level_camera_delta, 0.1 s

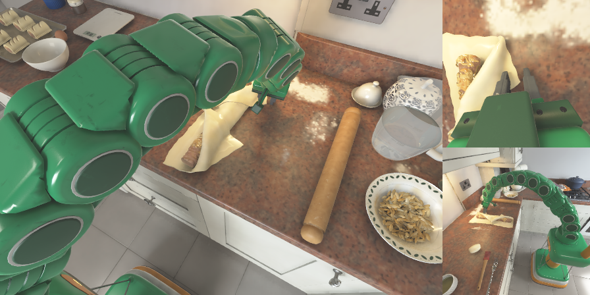R 131 552 535, 5 92 40, 94 9 -32, 28. Camera 1481, -2 84 53, 100 3 0

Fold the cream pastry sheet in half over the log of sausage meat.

R494504502500500502493
